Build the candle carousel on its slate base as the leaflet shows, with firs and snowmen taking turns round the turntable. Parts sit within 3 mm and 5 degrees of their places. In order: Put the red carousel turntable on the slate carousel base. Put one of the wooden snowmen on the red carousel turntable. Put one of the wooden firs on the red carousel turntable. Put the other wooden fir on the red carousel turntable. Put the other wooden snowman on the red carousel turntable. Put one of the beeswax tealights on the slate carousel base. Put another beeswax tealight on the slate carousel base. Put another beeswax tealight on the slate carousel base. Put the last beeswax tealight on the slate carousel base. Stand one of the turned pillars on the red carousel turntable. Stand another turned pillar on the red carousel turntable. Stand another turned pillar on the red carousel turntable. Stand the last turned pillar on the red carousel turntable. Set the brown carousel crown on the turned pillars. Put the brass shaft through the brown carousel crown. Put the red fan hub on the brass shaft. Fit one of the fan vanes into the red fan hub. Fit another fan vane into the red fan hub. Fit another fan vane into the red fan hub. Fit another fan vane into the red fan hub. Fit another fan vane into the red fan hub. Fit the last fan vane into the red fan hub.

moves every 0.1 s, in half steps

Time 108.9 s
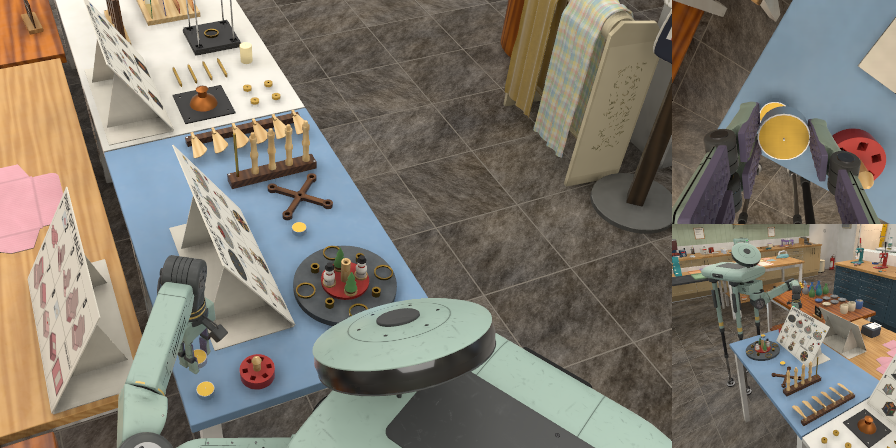C544 R432833492499600501559500581036e425787401

R542492444499492498500
R550494460499488498500
R562496486499484498500
R573498510499480498500e509464518
R581500529499476498500e494474547
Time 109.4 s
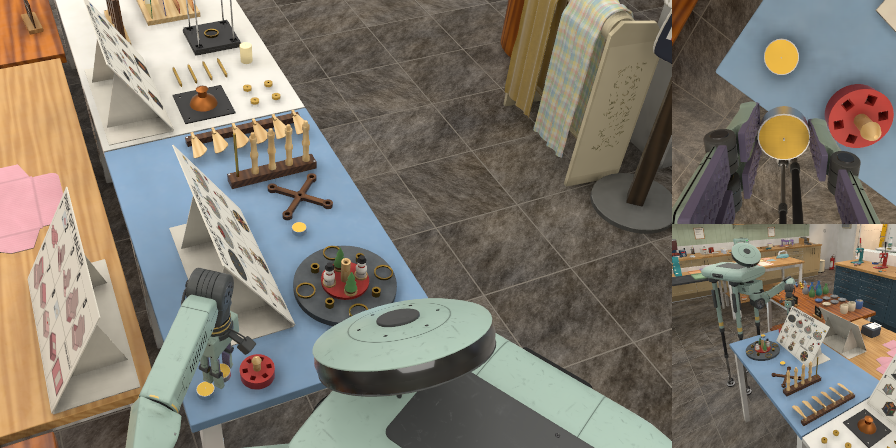C544 R447832482499600500548500588036e429783395

R586500537500474500500e485486565
R587502542502474499500e478500576
R584502541502474499500e481502581
R579502542501474497500e482510590
R574502545499474498500e488502591
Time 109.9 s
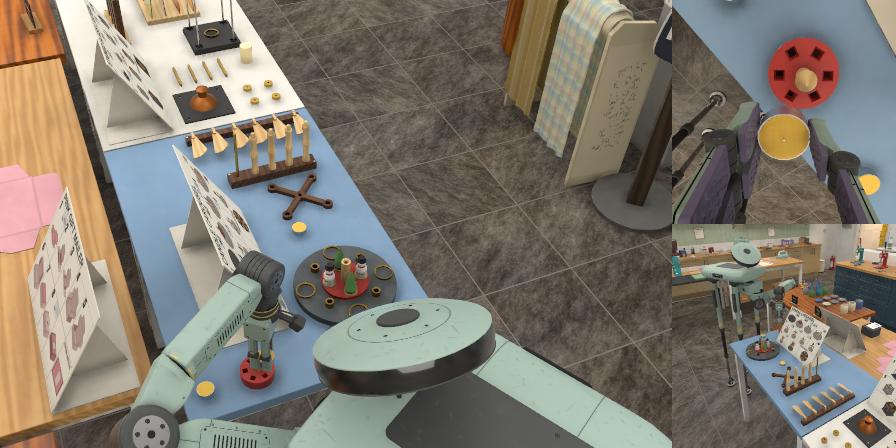C544 R469832492499600500526501597036e425781415

R561502551502476499500e491508594
R547502555502478499500e499504587
R532506565502480499500e506496579
R524508575500482500500e508504583
R519508578500482500500e506520587
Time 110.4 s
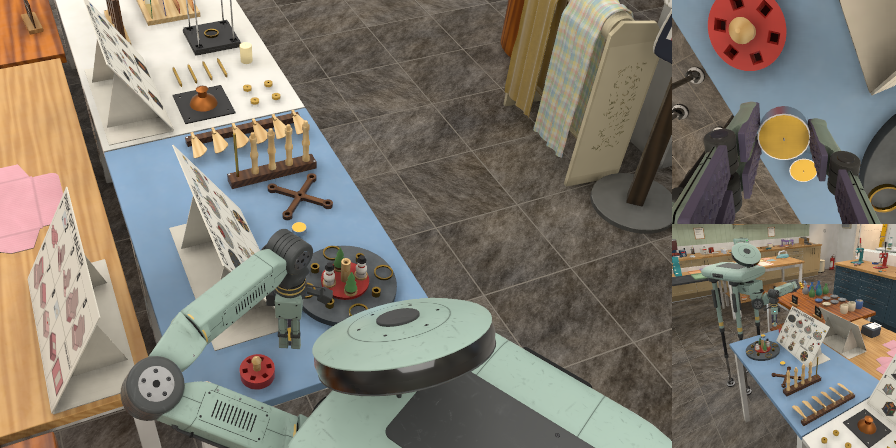C544 R481833508500600499507501600036e425781438

R517508577502482499500e511516579
R514508577503482501500
R514508577503484501500
R513508580503484501500
R513506580503482501500
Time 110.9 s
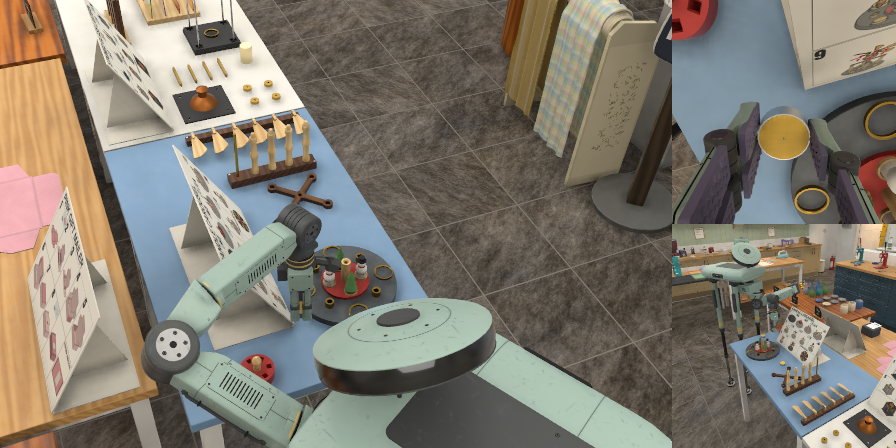C544 R485835526500600499492501600036e430782457

R512508578501482502500
R511510576501484502500
R508514568503488501500
R504516562503490501500
R500520552502492499500
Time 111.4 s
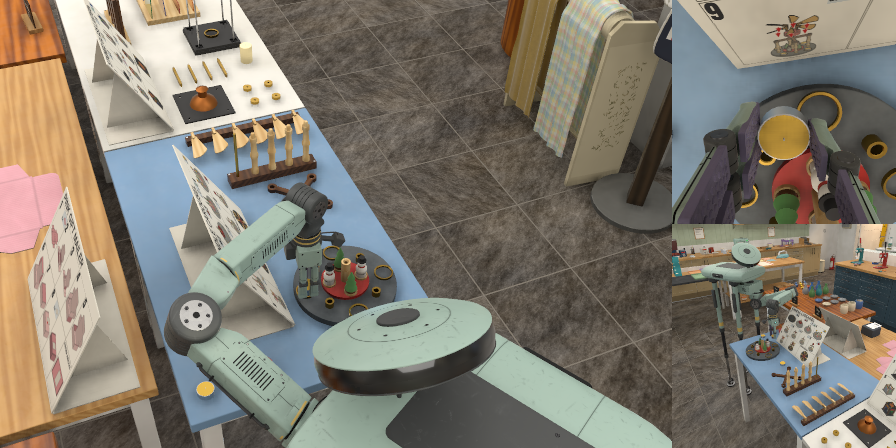C544 R488838545500600499478501598036e438783472

R498522542502494499500
R495526529
R496526519501498502500
R498526508
R500522504
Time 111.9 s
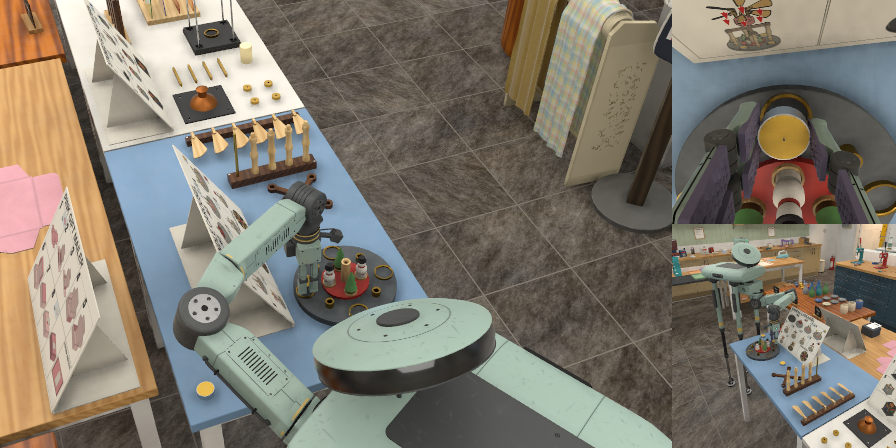C544 R488845554499600500474500597036e440787477

R498516501
R498510501
R498506501
R500502500
hold
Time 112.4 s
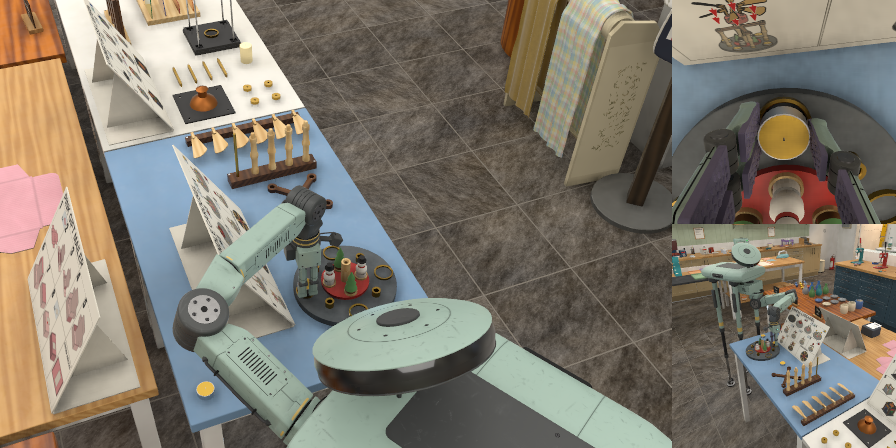C544 R487848554499600500474500597036e440788478

hold
R500500500
R500502500
R500506500501500497500
R498506501
R498506501
R501506502
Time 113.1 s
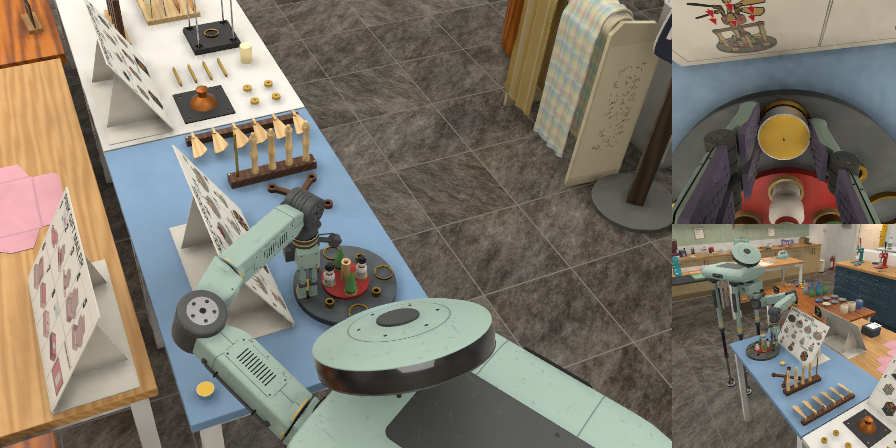C544 R487849554501600500474500597036e439789477

R503506501
R501506502
R500506500
R500506500
R500508500
R500500500
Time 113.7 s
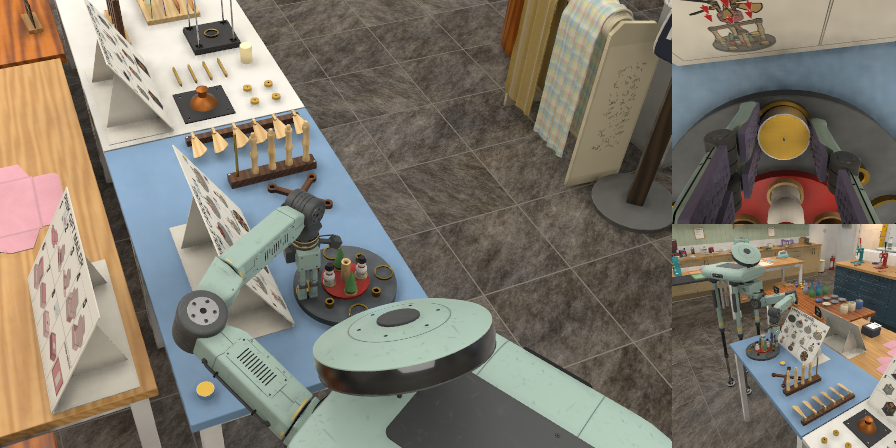C544 R487850554500600500474500597036e439789478

hold
hold
hold
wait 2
R500500500500500500520
hold
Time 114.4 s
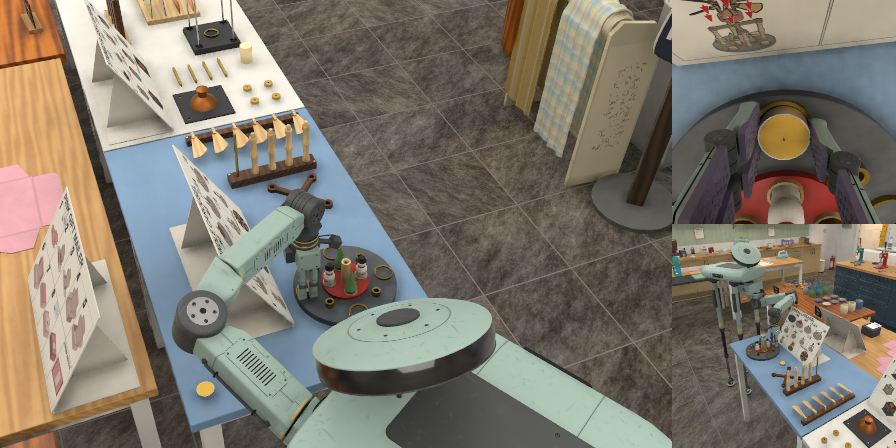C544 R487850554501600500474500597037e439789478

hold
hold
hold
hold
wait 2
R500496500
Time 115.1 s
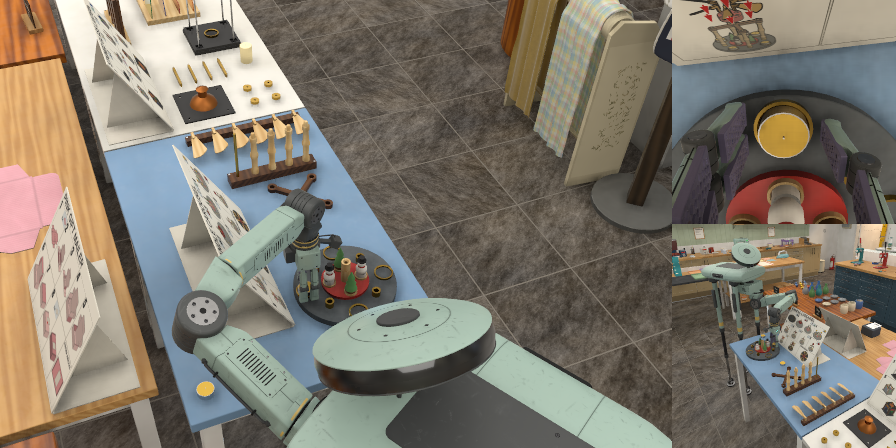C544 R487850554501600500474500597056e439789478

R500488500
R501478497
R501470497
R501464497
R499458498
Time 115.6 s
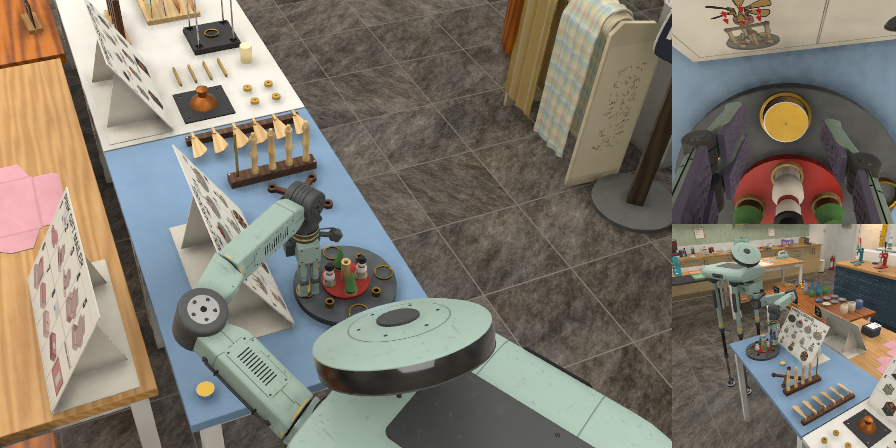C544 R488843554501600500474500597056e440787477

R499462498
R499472498
R499482498
R500490500
hold
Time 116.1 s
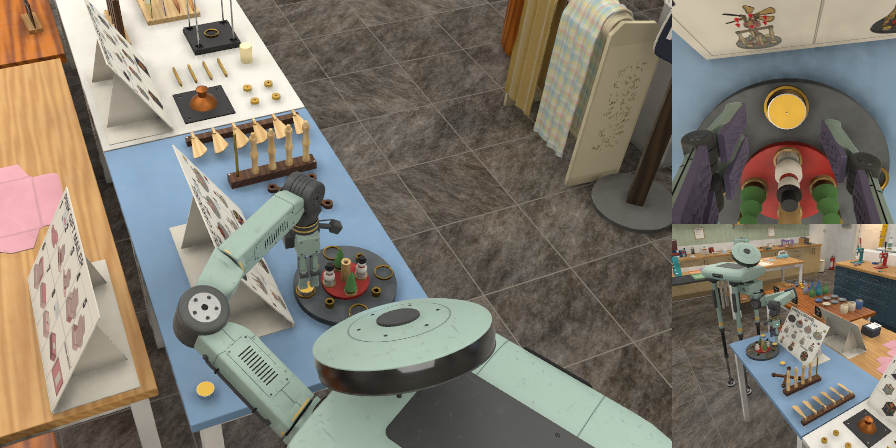C544 R487837554501600500474500597056e441784476

hold
hold
R501496483500504500509
R502492463500508500500
R501486442500514500500
R500486431500518500500
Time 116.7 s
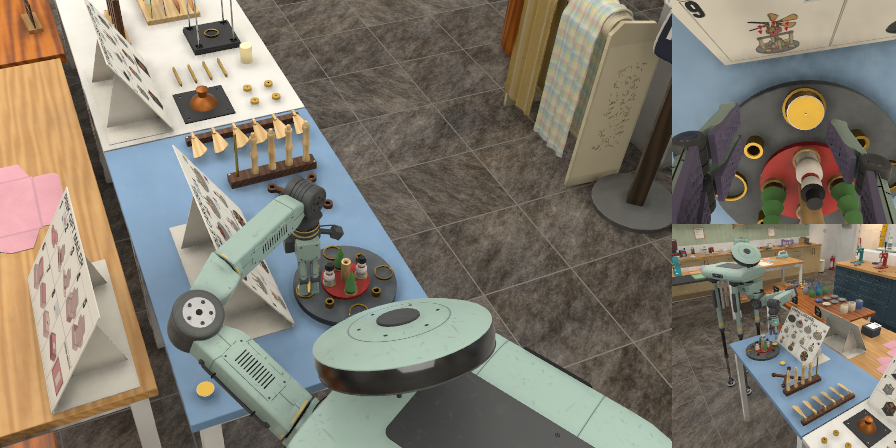C544 R488835547500600500480500598065e438783472

R502486422500520500500
R503484417500520500500
R501484416498522501500
R494486418497524499500
R486490419497528499500
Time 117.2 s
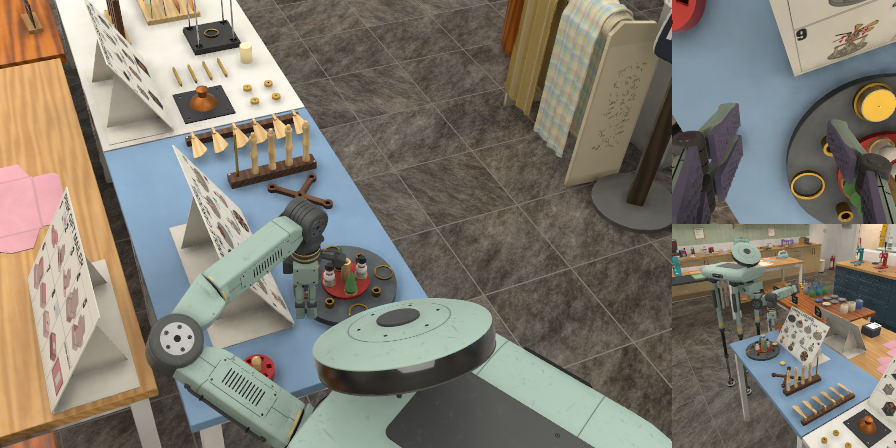C544 R487832526500600501499499600065e430781456

R479494416499530498500
R472496413499530498500
R468498414497530499500
R465500413497532499500
R463502417498532501500
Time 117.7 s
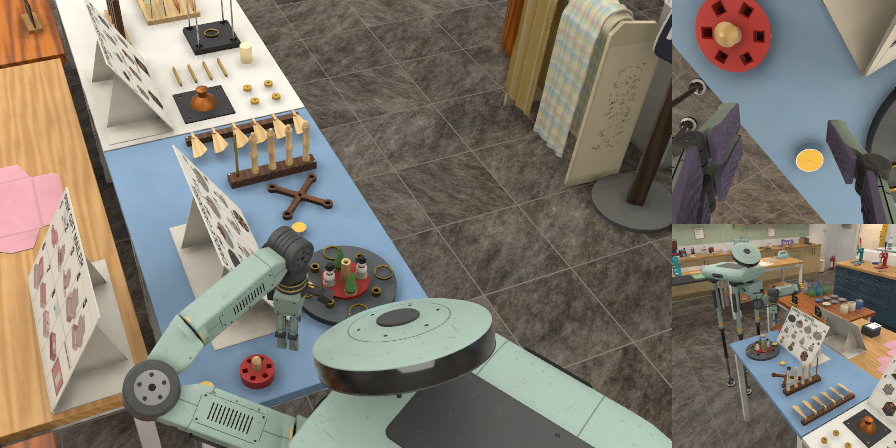C544 R480831504501600501526499597065e422788436

R451504424498532501500e489516405
R440506441497532499500e497506404
R427506457497532499500e505502409
R419508471498530501500e507508422
R414508482498530501500e510498431
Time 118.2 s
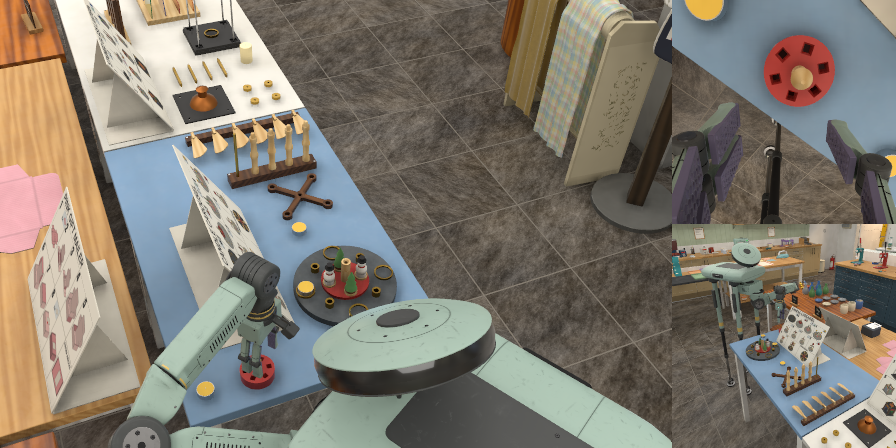C544 R466832491501600501550499587065e421791413

R411510484498530501500e510504441
R410510482500530500500e512498445
R415514483500528500500e510504453
R425518487501522502500e505514468
R440526491499518503500e506510477
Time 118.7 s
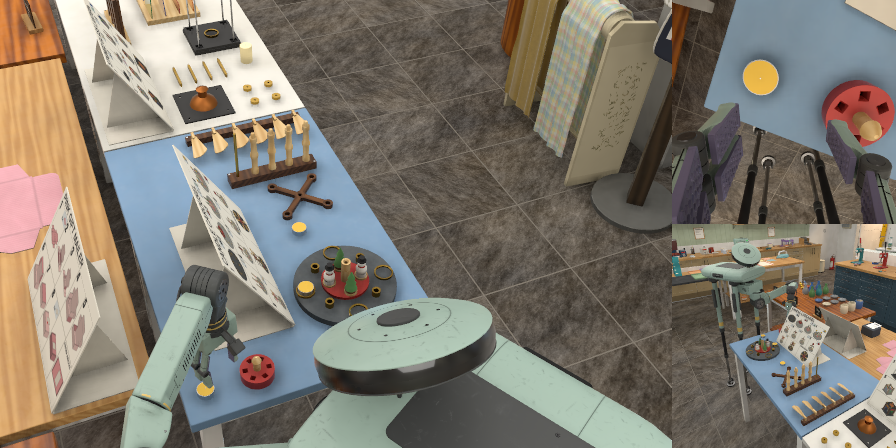C544 R442835486501600500572499570065e423793399

R460528497e508488483
R478528500501504502500e505490490
R489522502501502502500e501500494
R493520500
R496510500
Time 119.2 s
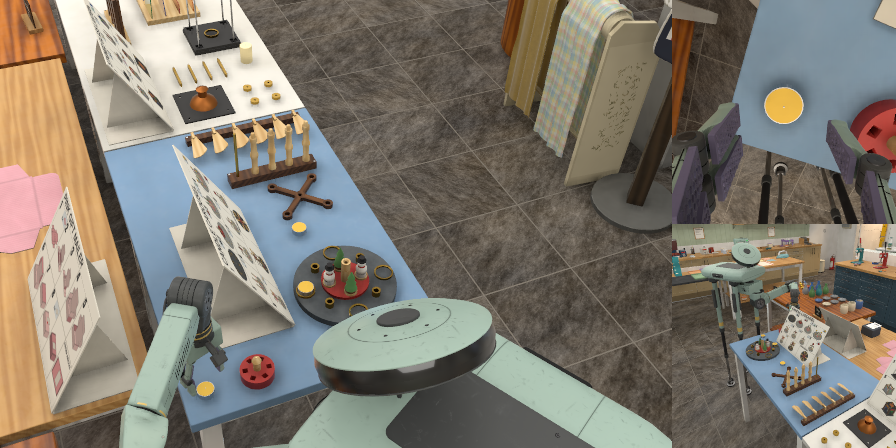C544 R436842486501600500575499566065e424793397

hold
R501500502
hold
hold
hold
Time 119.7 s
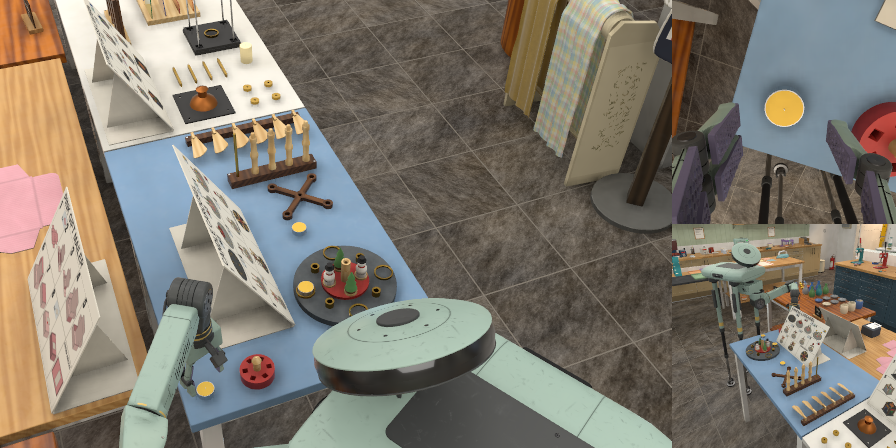C544 R435842486500600500575500566065e424793397

R500506500500500500493
R498512501
R497518502
R497520502
R499522503
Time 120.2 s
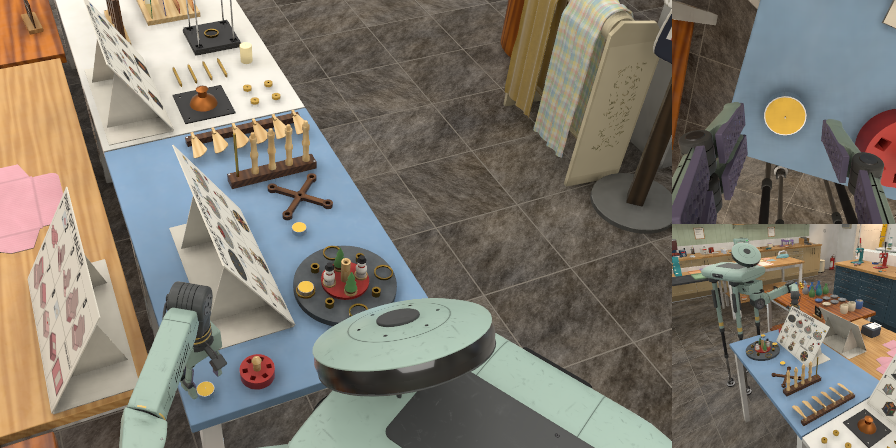C544 R435846486500600500575500566058e424795397

R499524503
R498526501
R498526501
R500522500
R500520500
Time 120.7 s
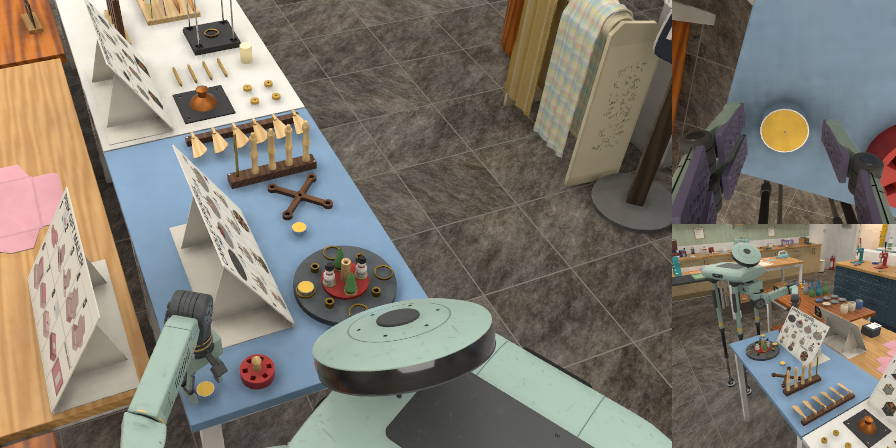C544 R435853487500600500575500566058e423798397

R500516500
R500512500
hold
hold
hold
R500500500498500501474
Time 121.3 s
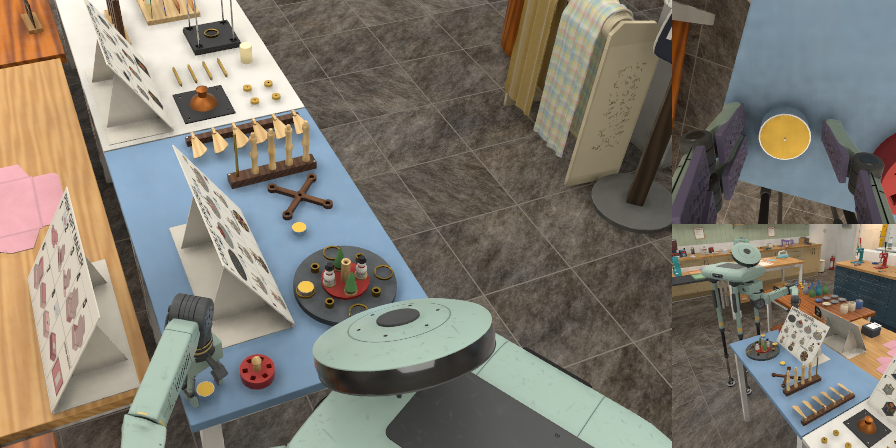C544 R435855487500600500575500566058e423799397

hold
hold
hold
hold
hold
